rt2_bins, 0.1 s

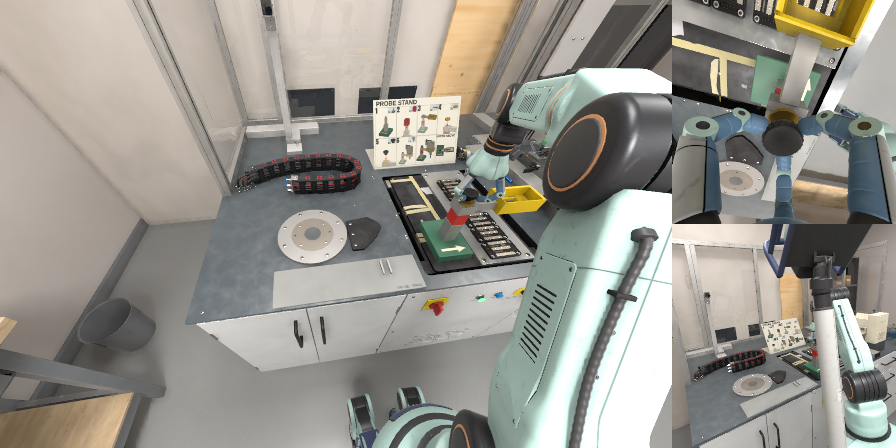R 484 -253 1068, 0 0 -100, -97 25 0, 36, tips 0 -27 132, 21 13 132, -23 13 133. Base. Camera 53 198 1497, 66 -10 -74, -14 -99 0

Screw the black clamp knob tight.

0 128 127 128 128 128 129 192 128 126 129 131 129 129 125 130 129 128 128 128
